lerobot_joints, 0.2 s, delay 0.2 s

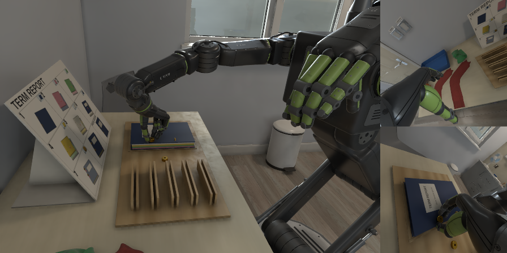R joints 87 10 -107 35 -82 114 -7, 546 -222 52, 0 0 -100, -86 -52 0, 18, tips 16 29 125, 25 60 125, 7 62 125, -10 41 57, -22 41 52. L joints 87 60 -41 113 76 -108 42, 442 299 342, 0 0 -100, -100 0 0, 96, tips 15 12 123, 21 -106 124, 4 -106 125, -13 -107 122, -28 -104 102. Torso joints 333. Base. Camera 760 540 466, -38 -82 -43, -92 39 6
{"right_j1.pos": 86.9, "right_j2.pos": 9.9, "right_j3.pos": -107.3, "right_j4.pos": 35.0, "right_j5.pos": -81.7, "right_j6.pos": 113.9, "right_j7.pos": -7.4, "right_grip.pos": 18, "right_thumb_x.pos": 16.1, "right_thumb_y.pos": 28.7, "right_thumb_z.pos": 124.6, "right_index_x.pos": 24.8, "right_index_y.pos": 60.4, "right_index_z.pos": 124.8, "right_middle_x.pos": 6.9, "right_middle_y.pos": 62.4, "right_middle_z.pos": 124.5, "right_ring_x.pos": -9.6, "right_ring_y.pos": 40.9, "right_ring_z.pos": 57.0, "right_little_x.pos": -22.2, "right_little_y.pos": 41.0, "right_little_z.pos": 51.7, "left_j1.pos": 86.7, "left_j2.pos": 59.7, "left_j3.pos": -41.4, "left_j4.pos": 112.6, "left_j5.pos": 76.4, "left_j6.pos": -108.2, "left_j7.pos": 42.3, "left_grip.pos": 100, "left_thumb_x.pos": 15.0, "left_thumb_y.pos": 12.0, "left_thumb_z.pos": 123.1, "left_index_x.pos": 21.1, "left_index_y.pos": -105.6, "left_index_z.pos": 124.2, "left_middle_x.pos": 4.0, "left_middle_y.pos": -106.2, "left_middle_z.pos": 125.3, "left_ring_x.pos": -12.6, "left_ring_y.pos": -106.9, "left_ring_z.pos": 121.5, "left_little_x.pos": -28.1, "left_little_y.pos": -104.4, "left_little_z.pos": 102.2, "t1.pos": 333.3, "forward.pos": 0.0, "left.pos": 0.0, "turn_left.pos": 0.0}

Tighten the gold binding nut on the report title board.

{"right_j1.pos": 86.9, "right_j2.pos": 10.0, "right_j3.pos": -107.4, "right_j4.pos": 34.8, "right_j5.pos": -82.0, "right_j6.pos": 113.5, "right_j7.pos": -7.9, "right_grip.pos": 30, "right_thumb_x.pos": 14.6, "right_thumb_y.pos": 25.1, "right_thumb_z.pos": 123.9, "right_index_x.pos": 23.6, "right_index_y.pos": 68.3, "right_index_z.pos": 125.0, "right_middle_x.pos": 6.9, "right_middle_y.pos": 68.4, "right_middle_z.pos": 125.5, "right_ring_x.pos": -9.6, "right_ring_y.pos": 39.9, "right_ring_z.pos": 63.1, "right_little_x.pos": -21.0, "right_little_y.pos": 39.7, "right_little_z.pos": 57.2, "left_j1.pos": 86.7, "left_j2.pos": 59.7, "left_j3.pos": -41.4, "left_j4.pos": 112.5, "left_j5.pos": 76.4, "left_j6.pos": -108.2, "left_j7.pos": 42.3, "left_grip.pos": 100, "left_thumb_x.pos": 15.0, "left_thumb_y.pos": 12.0, "left_thumb_z.pos": 123.1, "left_index_x.pos": 21.1, "left_index_y.pos": -105.6, "left_index_z.pos": 124.2, "left_middle_x.pos": 4.0, "left_middle_y.pos": -106.2, "left_middle_z.pos": 125.3, "left_ring_x.pos": -12.6, "left_ring_y.pos": -106.9, "left_ring_z.pos": 121.5, "left_little_x.pos": -28.2, "left_little_y.pos": -104.4, "left_little_z.pos": 102.2, "t1.pos": 333.3, "forward.pos": 0.0, "left.pos": 0.1, "turn_left.pos": 0.0}
